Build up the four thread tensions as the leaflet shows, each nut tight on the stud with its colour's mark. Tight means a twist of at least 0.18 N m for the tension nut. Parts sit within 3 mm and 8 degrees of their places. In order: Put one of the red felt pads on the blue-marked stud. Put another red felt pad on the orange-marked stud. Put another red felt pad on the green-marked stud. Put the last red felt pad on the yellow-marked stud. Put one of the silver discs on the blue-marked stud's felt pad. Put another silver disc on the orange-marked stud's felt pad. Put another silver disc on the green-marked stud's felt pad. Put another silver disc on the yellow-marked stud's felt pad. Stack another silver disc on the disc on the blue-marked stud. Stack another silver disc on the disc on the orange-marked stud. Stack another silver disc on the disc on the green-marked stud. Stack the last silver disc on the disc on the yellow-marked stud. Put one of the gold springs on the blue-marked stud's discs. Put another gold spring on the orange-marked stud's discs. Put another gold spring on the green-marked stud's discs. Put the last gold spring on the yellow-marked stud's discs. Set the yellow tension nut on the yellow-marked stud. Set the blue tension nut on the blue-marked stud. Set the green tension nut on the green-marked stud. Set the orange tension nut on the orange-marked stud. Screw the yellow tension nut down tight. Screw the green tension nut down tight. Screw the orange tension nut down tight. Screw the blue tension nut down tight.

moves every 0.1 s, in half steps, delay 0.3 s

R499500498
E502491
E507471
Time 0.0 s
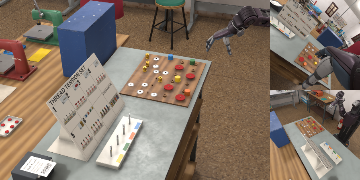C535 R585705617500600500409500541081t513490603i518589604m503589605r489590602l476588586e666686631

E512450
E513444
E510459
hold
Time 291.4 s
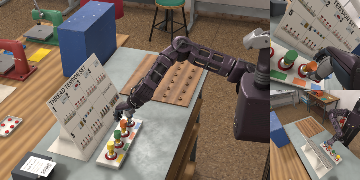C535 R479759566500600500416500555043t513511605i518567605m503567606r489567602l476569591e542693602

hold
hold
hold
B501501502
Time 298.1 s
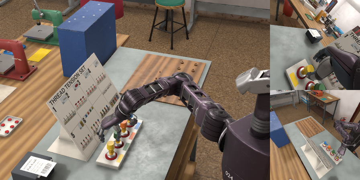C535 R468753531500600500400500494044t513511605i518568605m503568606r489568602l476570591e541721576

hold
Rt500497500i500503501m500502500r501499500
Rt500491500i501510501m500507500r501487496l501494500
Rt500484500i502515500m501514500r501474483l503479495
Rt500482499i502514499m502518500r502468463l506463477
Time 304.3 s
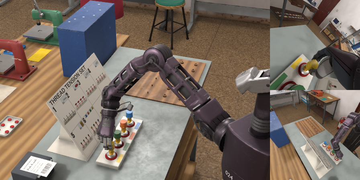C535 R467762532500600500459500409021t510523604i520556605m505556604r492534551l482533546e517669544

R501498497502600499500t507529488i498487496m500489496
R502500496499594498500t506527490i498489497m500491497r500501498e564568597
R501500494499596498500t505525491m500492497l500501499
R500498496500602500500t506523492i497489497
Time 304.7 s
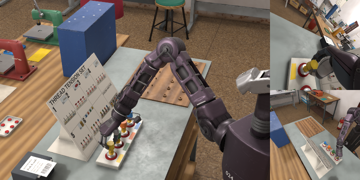C535 R467762532500600501407500462021t511522604i521556605m505555604r492534549l482534544e530669555

R498498494501604502500t506522493m500492497r499501499l500501499
R498500494503602501500t505518494i498491497m500493497e443552496
R500500496500572500500t502508498i500496499m500497499r500501500e455528489
R498498497500534500500t499500500i501501500m500501500r501499501l500499501e475506487
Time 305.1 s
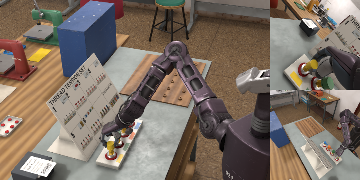C535 R467762532500600499403501525021t512522604i520557605m505555605r492535548l482535543e533680565

R500498496500512500500t500498500i501503500m500503500
Rt501496500i500505500m500505500
Rt502488500i500512500m500512500r500500502l501499502
Rt502490500i500508500r499500505l501499503
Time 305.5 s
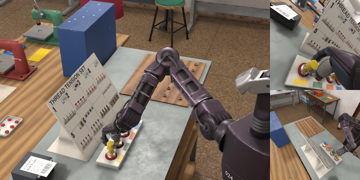C535 R467762532500600500422500563025t510520604i520557605m505557605r492535548l482535543e525686563

Rt501494500m500506500
R500500500500496500500t501499500r500500502
R500500500500464500500t500501500r500500502l500500501
R501498497501424502500l500500501
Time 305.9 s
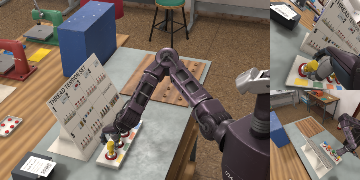C535 R467762532500600499423500564045t512510604i521567605m505568605r492534551l482533546e525686563

R503498498500402500500r500500502l500500501
R503498498500394500500r500500502l500500501e535448487
R502498499500394500500l500500501
R499498498501398502500l500500501
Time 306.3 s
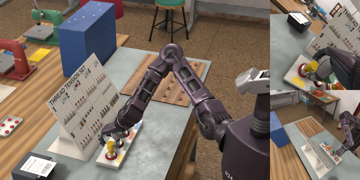C535 R467762532501600500403501523045t512510604i521567605m505568605r492534554l482533548e532680564

R496498498499398503500l500500501e437444410
R498498497498394501500l500500501
R502500496499394498500
R503500498499394498500
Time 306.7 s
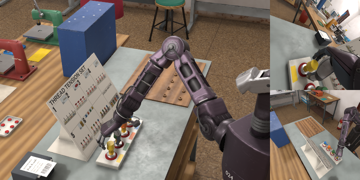C535 R467762532499600501409500458045t512511604i521568605m505568605r492534556l482533549e531669556

R504502500499394498500
R504502500502394499500
R502500499502394499500
R501498497499396498500t500503500i499498500m500498500e449546480
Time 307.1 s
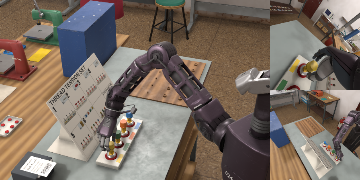C535 R467762532499600500465500406045t512511604i521568605m505568605r492534556l482533550e518669545

R502500499499426498500t500512500i499488500m500489500
R503500498500466500500t500512500m500489500
R503498498500488500500t500510500i500492500m500489500
Rt501505499i500498500m500499500r500500499
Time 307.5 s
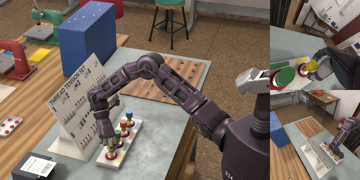C535 R467762532500600500540500408042t512512604i520566605m505567605r492534556l482533550e508678542

R502500499500528500500t502517495i499493498m500496498r500500498l501500499
R501500497500572500500t503525491i498488496m499492496r500500497l501500498
R503498498500600500500t502520493i499490497
R502496496500610500500t503523492i499488496m500492497r500500498l500500498e548454512
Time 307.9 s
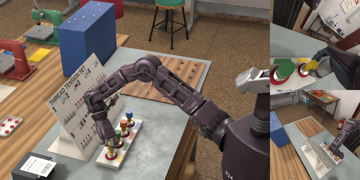C535 R467762532500600500542500409024t512521604i520558605m505557605r492534555l482533549e506679542

R501498494500612500500t505525490i498487496m500491497r500500498l500500498
R500498496500610500500t506528489i498486496m500490496r500500498
R500496496501610502500i498487496r500500498l500500498
R498496497501610502500t506528488m500491496r500500498
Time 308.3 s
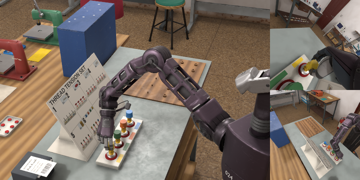C535 R467763532500600500477500403022t510522604i520557605m505556604r492534552l482533547e513673545

R501498497500610500500m500492497r500500498l500501498
R502498496499606498500e562552586
R502498496499606498500
R500498496500608500500t507526489m499490496r500501499l500501499e497562540
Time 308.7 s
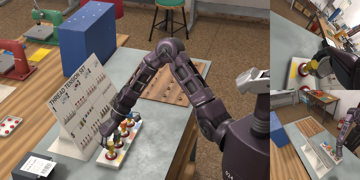C535 R467762532499600500414500449021t511522604i520556605m505555604r492534550l482533545e525667549

R498498494502610499500
R497498495503608501500t507525490
R498498497501584502500t503513496i499493498m500496498e449538490
R498498497500544500500t499500500i500501500m501501500r500499501l500499500e470508486
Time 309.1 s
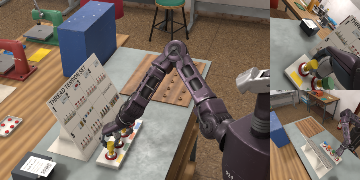C535 R467763532500600499403501524021t511523604i520557605m505556604r492534548l482535543e533678563

Rt500498500i500503500m501503500
Rt501497500i500505500m500505500
Rt502489500i500511500m500511501r500500502l500500501
Rt503488500i500508500l501499504
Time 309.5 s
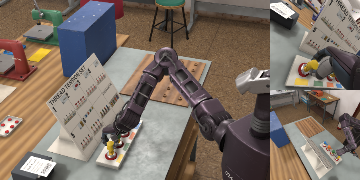C535 R467763532500600500426500567024t509521604i520558605m505557604r492534548l482534543e524685562

Rt502493500r500501504
Rm500501500r500500503
R502498499500490500500r500500503l500500501
R502498499501452502500l500500501
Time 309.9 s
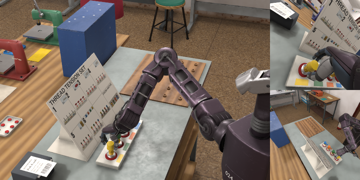C535 R467762532500600500426501567045t512510604i520567605m505567605r492534551l482533546e523685562

R502498499501414502500r499500502l500500501
R503498498500396500500l500500501e549452499
R503498498500392500500l500500501
R501498497500392500500l500500501
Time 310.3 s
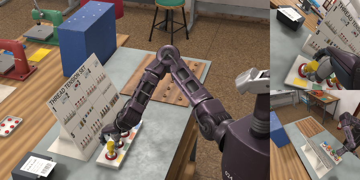C535 R467762532500600500412500548045t513510604i520568605m505568605r492534554l482533548e526683562

R499498498500392500500l500500501
R496498498498392501500l500500501e443458425
R500498496498392501500
R504500500499390498500
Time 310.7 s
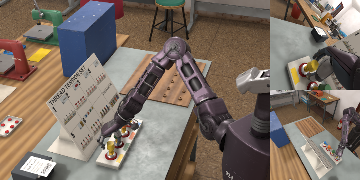C535 R467762532500600500404500472045t513510604i520568605m505568605r491534555l482533549e532672559

R504500500499392498500
R502502499500394500500
R502500499500392500500e446546487
R502500499502392499500
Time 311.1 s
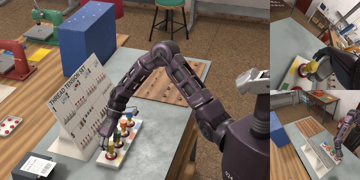C535 R467762532500600500462500407045t513510604i520568605m505568605r491534555l482533550e518670547

R502500496501402497500t500508500i500493500m500493500
R503500498499440498500t500513500i500488500m500488500
R502498499500476500500i500488500m500488500
R502498499500494500500t500500501i499500500m501500500
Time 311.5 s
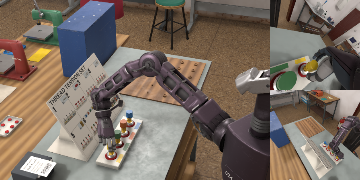C535 R467762532500600500530500405045t513510604i520567605m505567605r491534555l482533550e510677545

R502498496500506500500t501507499i499498499m500498499r500500499l501500499
R501500497500546500500t502520494i498492497m500492496r500500498l501500498
R501500497500588500500t503532487i498484495m499484494r500500497e539466520
R503498498500608500500t503530488m499487495l500500498
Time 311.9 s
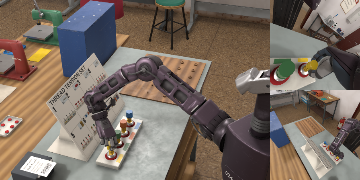C535 R467762532500600500548500412028t513518605i520559605m505559605r491534555l482533550e506681543

R503498498500612500500i498484495r500500498l500500498
R502498496500612500500t506530488r500500498
R501498497501612502500r500500498l501501498
R500498496501610502500r500500498
